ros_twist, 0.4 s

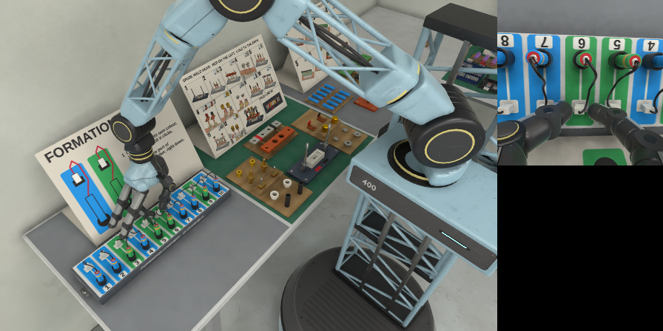R 509 -497 63, 6 17 -98, 99 9 7, 17, tips 0 -21 176, 30 125 157, 0 19 178, -30 123 159. Base. Camera 779 184 915, -48 -52 -70, -74 67 1

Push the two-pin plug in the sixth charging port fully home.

twist: {linear: {x: 0.005, y: 0.001, z: -0.003}, angular: {x: 0.00, y: 0.00, z: 0.00}}
gripper: {position: 0.009}
thumb: {thumb_x: 0.000, thumb_y: 0.012, thumb_z: -0.001}
index: {index_x: 0.000, index_y: 0.000, index_z: 0.000}
middle: {middle_x: 0.000, middle_y: -0.013, middle_z: 0.000}
ring: {ring_x: 0.000, ring_y: 0.000, ring_z: 0.000}
cmd_vel: {linear: {x: 0.000, y: 0.000}, angular: {z: 0.000}}
